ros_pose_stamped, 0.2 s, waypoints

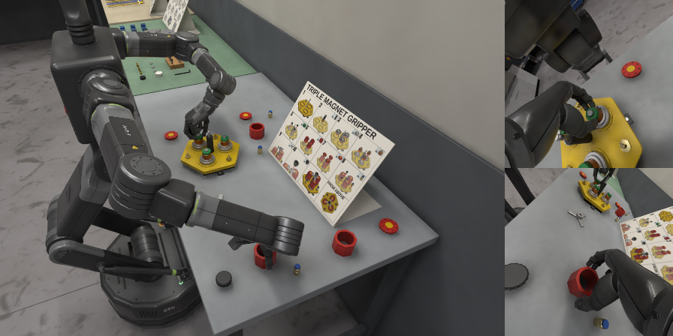R 299 -574 861, 0 0 -100, 24 97 0, 73, tips 15 2 125, 24 91 125, 6 91 126, -10 41 66, -21 39 59. L 278 -31 902, 0 0 -100, 100 -1 0, 22, tips 14 -27 124, 24 -64 126, 7 -64 126, -10 -43 55, -22 -42 51. Base. Camera 59 -1040 1597, 30 70 -65, 92 -40 0
right_pose: {position: {x: 0.2994, y: -0.5744, z: 0.8608}, orientation: {x: -0.122, y: -0.992, z: -0.002, w: 0.002}}
right_gripper: {position: 0.0734}
right_thumb: {thumb_x: 0.0146, thumb_y: 0.0023, thumb_z: 0.1246}
right_index: {index_x: 0.0237, index_y: 0.0908, index_z: 0.1252}
right_middle: {middle_x: 0.0062, middle_y: 0.0906, middle_z: 0.1256}
right_ring: {ring_x: -0.0098, ring_y: 0.0407, ring_z: 0.0662}
right_little: {little_x: -0.0214, little_y: 0.0391, little_z: 0.0595}
left_pose: {position: {x: 0.2778, y: -0.0311, z: 0.9022}, orientation: {x: -0.709, y: -0.705, z: 0.000, w: 0.001}}
left_gripper: {position: 0.0223}
left_thumb: {thumb_x: 0.0136, thumb_y: -0.0267, thumb_z: 0.1241}
left_index: {index_x: 0.0240, index_y: -0.0637, index_z: 0.1256}
left_middle: {middle_x: 0.0067, middle_y: -0.0645, middle_z: 0.1256}
left_ring: {ring_x: -0.0100, ring_y: -0.0433, ring_z: 0.0554}
left_little: {little_x: -0.0219, little_y: -0.0421, little_z: 0.0508}
base: {forward: 0.0000, left: 0.0000, turn_left: 0.000}

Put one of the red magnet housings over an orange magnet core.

right_pose: {position: {x: 0.2995, y: -0.5742, z: 0.8609}, orientation: {x: -0.118, y: -0.993, z: -0.002, w: 0.000}}
right_gripper: {position: 0.0733}
right_thumb: {thumb_x: 0.0147, thumb_y: 0.0024, thumb_z: 0.1246}
right_index: {index_x: 0.0237, index_y: 0.0910, index_z: 0.1252}
right_middle: {middle_x: 0.0062, middle_y: 0.0904, middle_z: 0.1256}
right_ring: {ring_x: -0.0098, ring_y: 0.0407, ring_z: 0.0664}
right_little: {little_x: -0.0207, little_y: 0.0392, little_z: 0.0598}
left_pose: {position: {x: 0.2783, y: -0.0309, z: 0.9009}, orientation: {x: -0.705, y: -0.709, z: 0.001, w: 0.002}}
left_gripper: {position: 0.0078}
left_thumb: {thumb_x: 0.0162, thumb_y: -0.0441, thumb_z: 0.1199}
left_index: {index_x: 0.0223, index_y: -0.0553, index_z: 0.1232}
left_middle: {middle_x: 0.0065, middle_y: -0.0547, middle_z: 0.1220}
left_ring: {ring_x: -0.0102, ring_y: -0.0436, ring_z: 0.0552}
left_little: {little_x: -0.0215, little_y: -0.0421, little_z: 0.0508}
base: {forward: 0.0002, left: -0.0004, turn_left: 0.001}
